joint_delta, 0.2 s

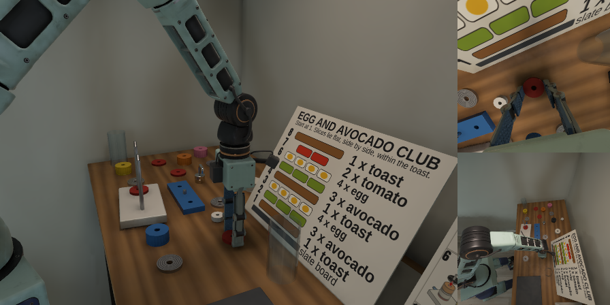R joints -4 40 -9 106 10 35 17, 507 -27 23, -1 0 -100, -49 -87 0, 50. Torso joints 405. Base. Camera 9 -483 452, 68 65 -34, 69 -73 1

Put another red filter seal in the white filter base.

R485475495510496515513488
